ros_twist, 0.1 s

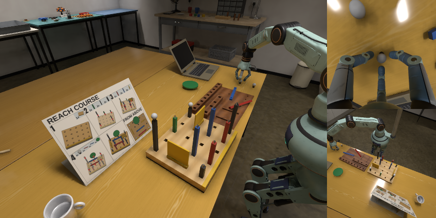R 406 -524 754, 1 0 -100, 84 54 0, 41, tips 0 -29 147, 25 14 146, -24 14 146. Base. Camera 182 848 1373, 47 -67 -58, -82 -57 -1

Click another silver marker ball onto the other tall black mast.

twist: {linear: {x: 0.003, y: 0.004, z: -0.014}, angular: {x: 0.00, y: 0.00, z: 0.00}}
gripper: {position: 0.041}
thumb: {thumb_x: 0.000, thumb_y: 0.000, thumb_z: 0.000}
index: {index_x: 0.000, index_y: 0.000, index_z: 0.000}
middle: {middle_x: 0.000, middle_y: 0.000, middle_z: 0.000}
cmd_vel: {linear: {x: 0.000, y: 0.000}, angular: {z: 0.00}}
